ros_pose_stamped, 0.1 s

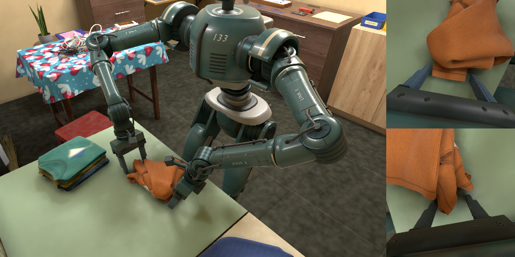R 424 -42 15, 0 25 -97, 100 3 1, 70. L 386 166 15, 13 -39 -91, -95 -31 -1, 94. Base. Camera 747 640 738, -53 -59 -61, -75 67 -1
right_pose: {position: {x: 0.4235, y: -0.0419, z: 0.0146}, orientation: {x: -0.688, y: -0.714, z: -0.094, w: 0.087}}
right_gripper: {position: 0.0696}
left_pose: {position: {x: 0.3859, y: 0.1659, z: 0.0153}, orientation: {x: 0.791, y: -0.573, z: 0.174, w: 0.122}}
left_gripper: {position: 0.0938}
base: {forward: 0.0000, left: 0.0000, turn_left: 0.000}

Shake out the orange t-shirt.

right_pose: {position: {x: 0.4235, y: -0.0419, z: 0.0127}, orientation: {x: -0.689, y: -0.714, z: -0.095, w: 0.086}}
right_gripper: {position: 0.0626}
left_pose: {position: {x: 0.3867, y: 0.1652, z: 0.0144}, orientation: {x: 0.792, y: -0.572, z: 0.174, w: 0.121}}
left_gripper: {position: 0.0858}
base: {forward: -0.0001, left: -0.0001, turn_left: 0.000}
